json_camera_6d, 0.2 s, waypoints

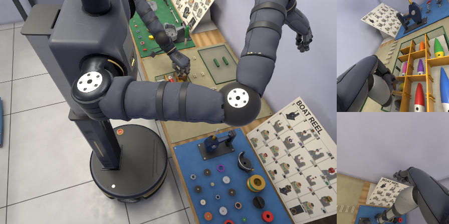R 349 -214 710, -3 53 85, 100 1 2, 96, tips 15 -12 123, 21 106 124, 4 106 125, -13 107 122, -28 104 102. L 73 -190 1222, 18 66 73, -75 -39 53, 0, tips 21 -44 80, 18 -45 124, 6 -43 75, -10 -40 67, -22 -39 60. Base. Camera 1764, 3 -53 -85
{"right": {"position": [0.349, -0.214, 0.710], "rotation": [-0.003, -0.850, 0.527, 1.000, 0.011, 0.024], "gripper": 0.096, "thumb": [0.015, -0.012, 0.123], "index": [0.021, 0.106, 0.124], "middle": [0.004, 0.106, 0.125], "ring": [-0.013, 0.107, 0.122], "little": [-0.028, 0.104, 0.102]}, "left": {"position": [0.073, -0.190, 1.222], "rotation": [-0.634, 0.644, -0.430, -0.753, -0.387, 0.532], "gripper": 0.000, "thumb": [0.021, -0.044, 0.080], "index": [0.018, -0.045, 0.124], "middle": [0.006, -0.043, 0.075], "ring": [-0.010, -0.040, 0.067], "little": [-0.022, -0.039, 0.060]}, "base": [0.000, 0.000, 0.000]}

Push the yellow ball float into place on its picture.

{"right": {"position": [0.349, -0.213, 0.710], "rotation": [-0.003, -0.849, 0.528, 1.000, 0.011, 0.024], "gripper": 0.096, "thumb": [0.015, -0.012, 0.123], "index": [0.021, 0.106, 0.124], "middle": [0.004, 0.106, 0.125], "ring": [-0.013, 0.107, 0.122], "little": [-0.028, 0.104, 0.102]}, "left": {"position": [0.072, -0.190, 1.223], "rotation": [-0.633, 0.646, -0.428, -0.752, -0.382, 0.537], "gripper": 0.000, "thumb": [0.021, -0.044, 0.080], "index": [0.017, -0.047, 0.124], "middle": [0.006, -0.043, 0.074], "ring": [-0.010, -0.040, 0.067], "little": [-0.022, -0.039, 0.060]}, "base": [0.000, 0.000, 0.000]}
